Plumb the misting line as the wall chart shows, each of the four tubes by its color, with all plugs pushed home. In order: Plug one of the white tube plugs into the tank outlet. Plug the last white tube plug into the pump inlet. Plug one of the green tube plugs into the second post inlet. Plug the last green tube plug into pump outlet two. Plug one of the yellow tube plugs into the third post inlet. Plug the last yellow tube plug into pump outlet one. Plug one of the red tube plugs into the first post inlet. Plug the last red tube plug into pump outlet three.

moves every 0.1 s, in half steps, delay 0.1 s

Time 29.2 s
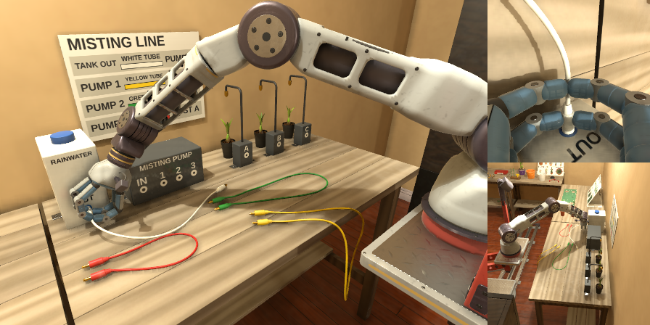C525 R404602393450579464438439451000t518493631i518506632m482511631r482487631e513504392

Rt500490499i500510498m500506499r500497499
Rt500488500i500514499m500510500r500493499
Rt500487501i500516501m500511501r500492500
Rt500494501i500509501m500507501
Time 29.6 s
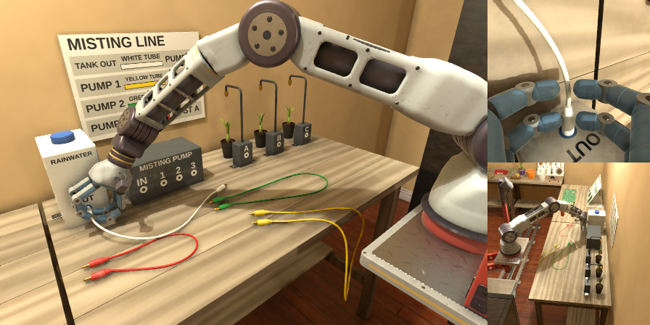C525 R405602392450579464438439451017t518483630i518515630m482516630r482483630e513503392

Rt500499500i500502500m500502500r500498500
Ri500499500
R500498500m500499500r500501500
R502496500t500501500
R502496502
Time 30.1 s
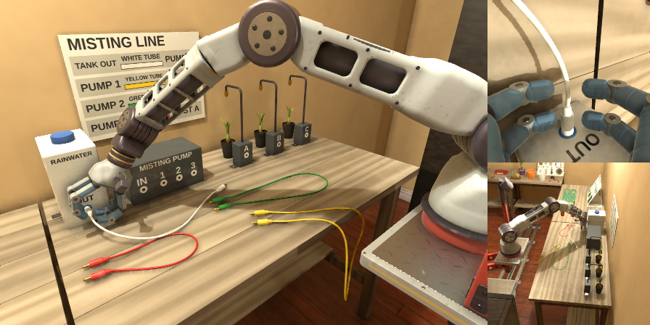C525 R405602392450579464438439451025t518480631i518520630m482520630r482480630e513503392

R505494503
R517486503
R533472502
R557466512505512495500
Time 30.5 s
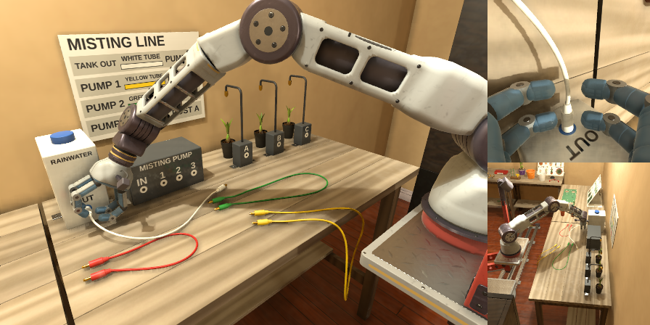C525 R406600392450579464438439451024t518480631i518520630m482520630r482480630e514501392

R580466524510530486500
R590474536512544479500
R588486546511550473500
R583492551511552471500
